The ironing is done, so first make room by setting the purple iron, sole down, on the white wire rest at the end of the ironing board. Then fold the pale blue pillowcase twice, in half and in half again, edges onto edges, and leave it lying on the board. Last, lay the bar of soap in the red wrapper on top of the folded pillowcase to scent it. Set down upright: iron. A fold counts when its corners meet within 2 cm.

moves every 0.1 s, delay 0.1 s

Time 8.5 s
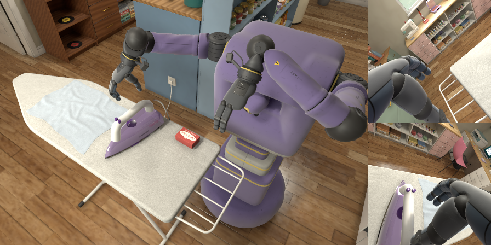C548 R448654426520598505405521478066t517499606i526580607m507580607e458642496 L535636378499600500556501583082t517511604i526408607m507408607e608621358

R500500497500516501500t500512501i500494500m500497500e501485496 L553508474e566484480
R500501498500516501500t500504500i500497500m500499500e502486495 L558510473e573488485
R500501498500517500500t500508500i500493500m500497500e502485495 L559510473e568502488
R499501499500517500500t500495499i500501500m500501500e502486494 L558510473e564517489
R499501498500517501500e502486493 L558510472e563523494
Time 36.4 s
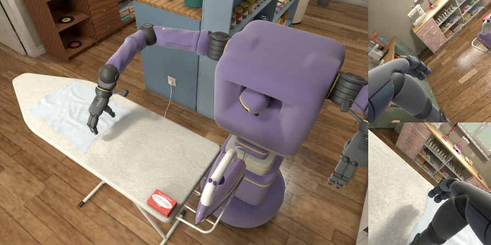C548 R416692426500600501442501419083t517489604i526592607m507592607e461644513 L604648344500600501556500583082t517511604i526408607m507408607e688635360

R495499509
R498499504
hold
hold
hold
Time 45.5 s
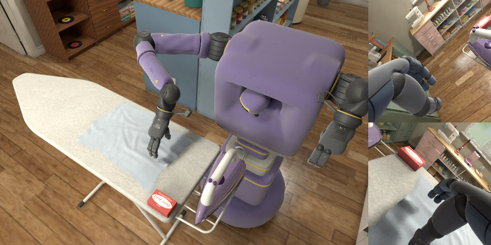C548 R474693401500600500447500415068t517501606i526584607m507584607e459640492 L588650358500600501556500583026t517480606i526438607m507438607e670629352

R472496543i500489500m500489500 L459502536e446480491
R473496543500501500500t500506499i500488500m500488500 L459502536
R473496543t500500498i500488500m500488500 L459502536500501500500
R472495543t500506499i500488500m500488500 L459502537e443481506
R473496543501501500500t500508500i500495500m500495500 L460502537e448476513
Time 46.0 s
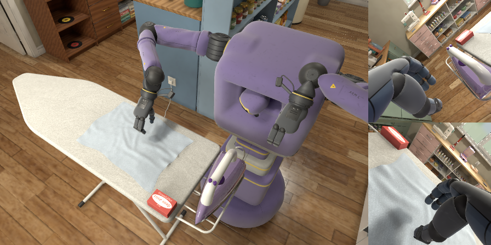C548 R458691424500600499446500416043t517509606i526567607m507567607e463644520 L565652377500600501556499583027t517481606i526438607m507438607e638618351

R473496543t500509500i500495500m500495500 L460504536e448481517
R472496542500501500500t500501499i500497499m500498499 L460508534e447491518
R472496542500501500500t500502500i500497500m500497500 L460513532500501501500e449498519
R473496542t500503499i500497499 L461517530
R473495543501501500500t500508499i500495499m500497500 L463523528
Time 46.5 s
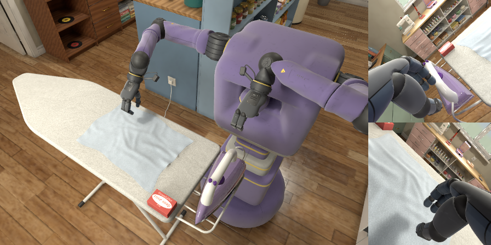C548 R442690448500600499445500417030t517516606i526562607m507562607e474651540 L542658396500600500557500582027t517481606i526438607m507438607e610613361

R473495542t500502500i500499500m500499500e517511519 L464527526
R474496542i500501500m500501500 L465531524
R474496541500501501500 L467535521
R477496536 L469537519
R483496528501501500500 L471536517e471527519
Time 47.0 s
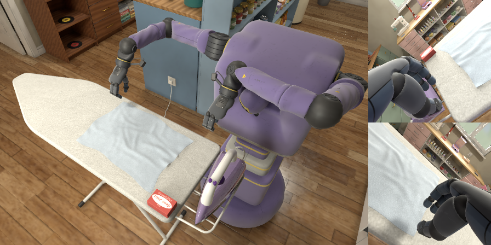C548 R427688470500600499443500418028t517519606i526562606m507562606e482655549 L522676408500600500557499582028t517481606i526438607m507438607e588623372

R489497519 L476531514499501500500e476530516
R494498512 L483522510e484525511
R497497506 L491512506e491518506
L498504503
R501498500 L501500501
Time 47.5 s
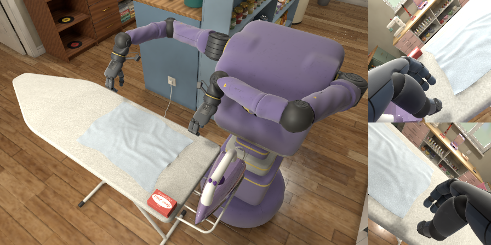C548 R423688476500600500443500418028t517519606i526562606m507562606e483656550 L513687413501600500557500582028t517481606i526438607m507438607e580634378

hold
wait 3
R503498499
L503498499
hold
hold
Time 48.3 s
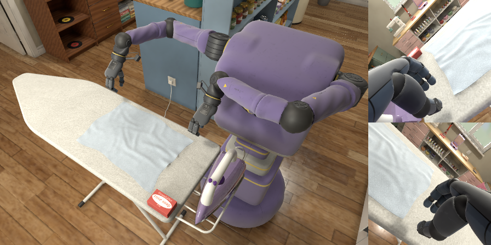C548 R423688476500600500443500418028t517519606i526562606m507562606e483656550 L513687412500600500557500582028t517481606i526438607m507438607e581634377

L501499501
R502499499 L501500501
R504505495 L497506501e497510502
R507512490 L491513502e493522505
R508518487 L487519503e491532507
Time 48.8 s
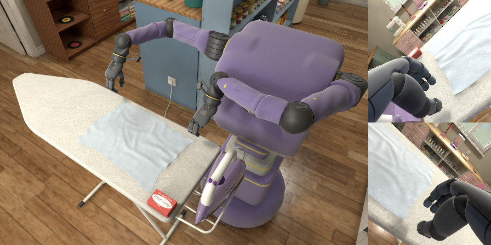C548 R424690474500600500443500418028t517519606i526562606m507562606e483655550 L512689413500600500557500582028t517481606i526438607m507438607e579638378

R509520485 L485522503e491532510
R508517487499499500500 L488520503e493526510
R507513491 L492515503500499501500e496522507
R505511495 L496512502e497517505
R503509496 L498510500
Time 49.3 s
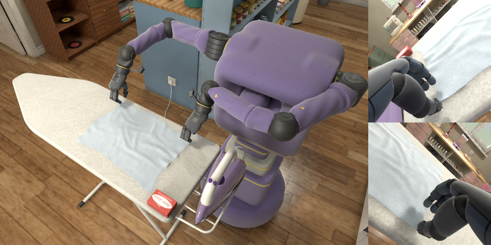C548 R428700468500600500443500418028t517519606i526562606m507562606e481655548 L505700414500600500557500582028t517481606i526438607m507438607e576652382

R503508498 L500509500
R502508500 L501509501e500511503
R501508501e499501498 L501509501e501514502
R501508500 L501509501e501514502
R502505500 L501506500e500510501
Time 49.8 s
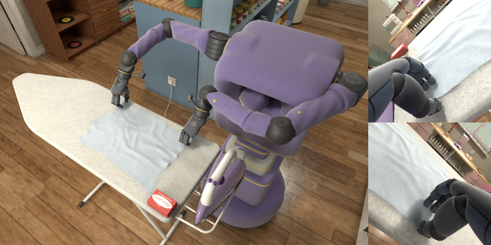C548 R428705467500600500443500418028t517519606i526562606m507562606e481655548 L504704414499600500557501582027t517481606i526439606m507439606e576657383

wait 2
L501506501
Ri500501501m500501501
L502505501
Rt500504500i500498501m500498501 L502503501t500496500i500502500m500502500
Rt500505500i500496500m500496500 Lt500495500i500504500m500504500
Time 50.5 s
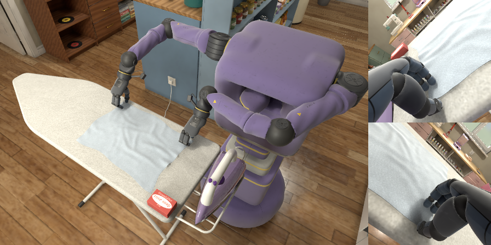C548 R428705467500600499443499418027t517518606i526561606m507561606e481655548 L504705414499600500556500583027t517482605i526439606m507439606e576658383

Ri500495500m500495500 Lt500495500
Rt500505500i500495500m500495500 Lt500494500i500505500m500505500
Rt500505500i500495500m500495500 Lt500494500i500505500m500505500
R502504502t500506500i500495500m500495500 Lt500494499
Rt500506500i500495500m500495500 Lt500493499i500505500m500505500
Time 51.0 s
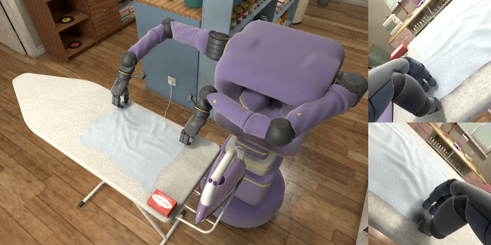C548 R428705466500600499443499418019t516522606i526556607m507556607e481655548 L504704414499600500557500582020t516480606i526444606m507444606e576658383

Rt500507499i500495500m500495500 L501503499t500493499i500505500m500505500
Rt500508499i500495500m500495500
Rt500509499i500495500m500495500 Lt500496500i500505500m500505500
Ri500495500m500500499 Lt500496500i500505500m500505500
Rt500505500i500494500m500501500 Lt500496500i500505500m500505500
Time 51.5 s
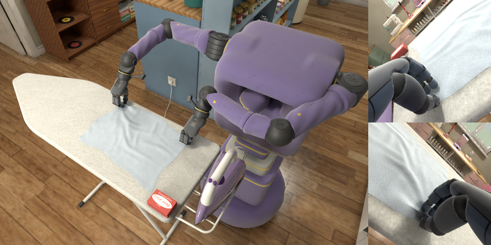C548 R427705466499600499444499417005t516529606i526550607m507550607e481655548 L504704414499600500556501583008t517473606i526449607m507449607e576658383

Rt500505500 Lt500495500i500505500m500505500
Rt500505500 Lt500495500i500505500m500505500
Rt500505500 Lt500495500i500505500m500505500
Rt500505500i500494500 Lt500495500i500500499m500501500
Rt500505500 Lt500494500
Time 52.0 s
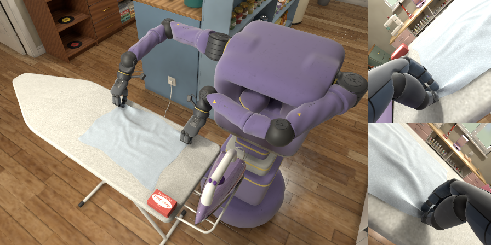C548 R428705466499600499444499417000t517535606i526550607m507550607e481655548 L504704414499600500556501583000t517468606i526454607m507454607e576658383

Rt500503499i500497499m500498499 Lt500493499i500499499
Rt501506497i500492497m500494498 Lt500493499
Rt501508497i500491497m500493498 Lt500496498i500504499m500503499
Lt501493497i500506498m500504499
hold
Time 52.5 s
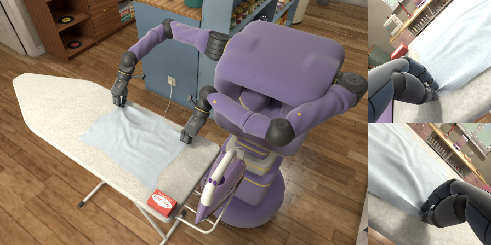C548 R428705466499600499444499417000t516536606i526549607m507549607e481655548 L504704414499600500557501582000t517465606i526452607m507452607e576658383

hold
hold
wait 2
R504496504 L504494503
R505487505 L505484505
R506479505 L508476506
